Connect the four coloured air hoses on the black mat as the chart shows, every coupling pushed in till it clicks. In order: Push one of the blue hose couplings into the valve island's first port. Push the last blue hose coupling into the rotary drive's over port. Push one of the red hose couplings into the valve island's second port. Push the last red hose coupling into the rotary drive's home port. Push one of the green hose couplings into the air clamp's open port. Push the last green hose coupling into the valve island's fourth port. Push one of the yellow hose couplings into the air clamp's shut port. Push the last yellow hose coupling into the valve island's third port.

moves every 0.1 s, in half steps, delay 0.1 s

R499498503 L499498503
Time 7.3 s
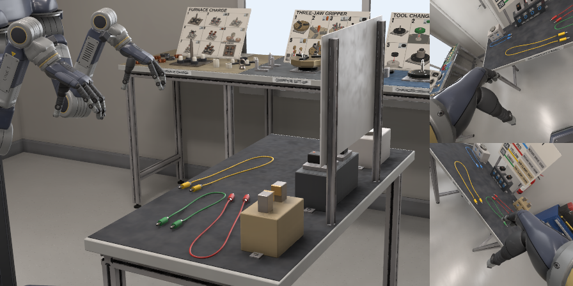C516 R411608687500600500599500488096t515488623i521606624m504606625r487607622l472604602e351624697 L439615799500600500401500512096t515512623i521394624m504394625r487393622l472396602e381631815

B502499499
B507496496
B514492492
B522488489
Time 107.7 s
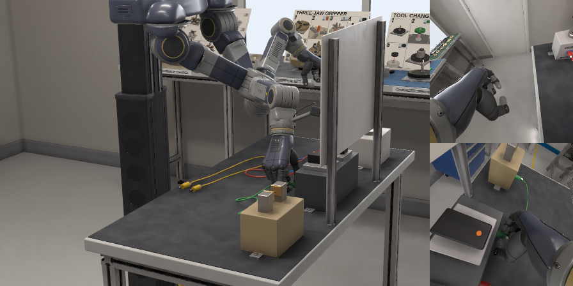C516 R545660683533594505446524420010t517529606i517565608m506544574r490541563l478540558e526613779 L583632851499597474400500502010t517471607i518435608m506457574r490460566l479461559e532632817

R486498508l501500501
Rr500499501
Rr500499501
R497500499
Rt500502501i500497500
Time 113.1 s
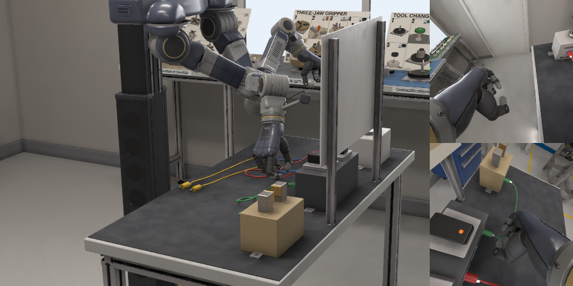C516 R539652687535594502442523422011t518529606i517566608m506544574r490541565l478539560e524612784 L583632851499597474400500502010t517471607i518435608m506457574r490460566l479461559e532632817

R446482532491534499500
R451488528494534500500
R458494525495534504500
R464500523498536505500
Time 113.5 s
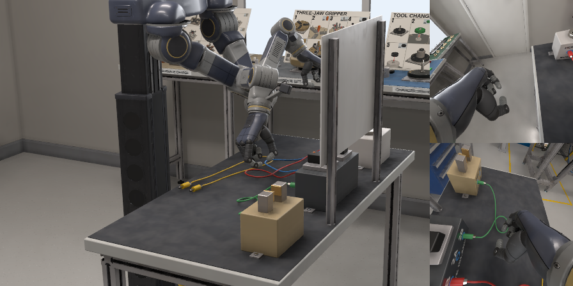C516 R528647693534593486424519437011t518529606i517566608m506544574r490540566l478539560e519613793 L583632851499597474400500502010t517471607i518435608m506457574r490460566l479461559e532632817

R466500522500536504500
R467500521500534504500
R467500519500534506500
R464500518502534506500e506488500
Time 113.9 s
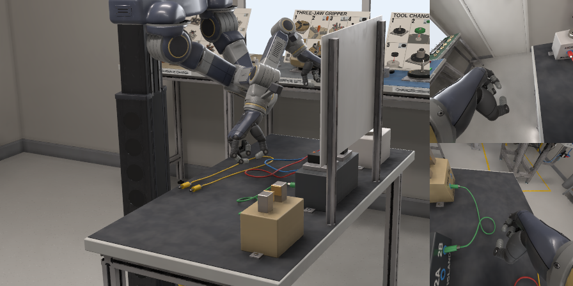C516 R520647698526594476410515459011t518529606i517566608m506544574r490540566l478539560e516613797 L583632851499597474400500502010t517471607i518435608m506457574r490460566l479461559e532632817

R466500517501534504500e510486498
R467500519501534504500
R467500519502534506500
R466500517502534506500
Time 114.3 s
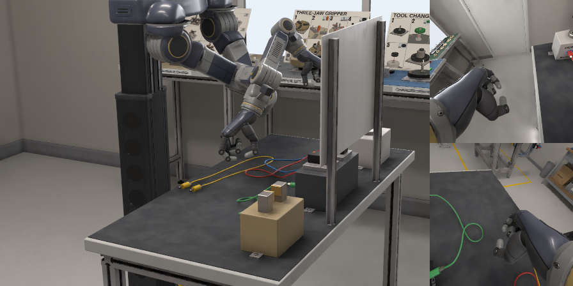C516 R513647702516594471402512484011t518529606i517566608m506544574r490540566l478539560e517611797 L583632851499597474400500502010t517471607i518435608m506457574r490460566l479461559e532632817

R465502515502536506500
R463504516504536505500
R464506518503534503500
R466508517501534504500e514492486
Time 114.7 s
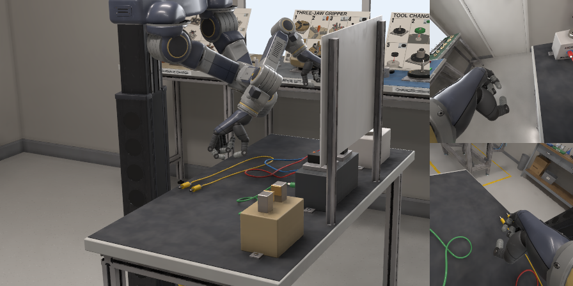C516 R505648705504595470401508511011t518529606i517566608m506544574r490540566l478539560e520610794 L583632851499597474400500502010t517471607i518435608m506457574r490460566l479461559e532632817

R466510517503534503500e515492484
R467518519503534503500e514494480
R464524518504534505500
R464528518506534504500
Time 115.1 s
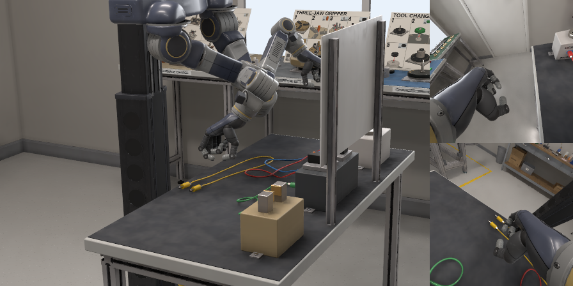C516 R497650709494596472407505536011t518529606i517566608m506544574r490540566l478539560e522609791 L583632851499597474400500502010t517471607i518435608m506457574r490460566l479461559e532632817

R466530517505534502500e519492476
R472528515503530501500e525476475
R476524511503524501500e519484478
R486514508503514501500e509496486
